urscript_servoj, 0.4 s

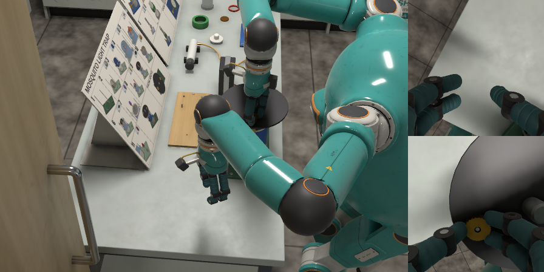R joints 127 16 -62 96 103 -100 -157, 311 143 213, 0 0 -100, -6 -100 0, 16, tips 0 -17 144, 12 16 146, -12 15 146. L joints 105 111 -73 132 -73 85 -2, 352 349 151, 0 0 -100, 68 -74 0, 30, tips 0 24 145, 12 -23 146, -12 -23 146. Torso joints 407. Base. Camera 102 1163 1140, 23 -68 -69, -95 -32 1
servoj([2.2161, 0.2804, -1.0803, 1.6696, 1.7944, -1.7519, -2.7426]) # right
rq_move(223) # right
set_thumb([0.000, -0.017, 0.144]) # right
set_index([0.012, 0.016, 0.146]) # right
set_middle([-0.012, 0.015, 0.146]) # right
servoj([1.8290, 1.9385, -1.2802, 2.3097, -1.2680, 1.4825, -0.0308]) # left
rq_move(195) # left
set_thumb([0.000, 0.024, 0.145]) # left
set_index([0.012, -0.023, 0.146]) # left
set_middle([-0.012, -0.023, 0.146]) # left
set_torso([0.407])
set_base([0.000, 0.000, 0.0000])

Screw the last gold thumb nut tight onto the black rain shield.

servoj([2.2640, 0.3051, -1.1406, 1.6666, 1.8415, -1.6912, -1.9720]) # right
rq_move(255) # right
set_thumb([0.000, 0.005, 0.134]) # right
set_index([0.012, -0.002, 0.139]) # right
set_middle([-0.012, -0.001, 0.139]) # right
servoj([1.8262, 1.9391, -1.2828, 2.3108, -1.2703, 1.4791, -0.0314]) # left
set_base([0.000, 0.000, 0.0002])
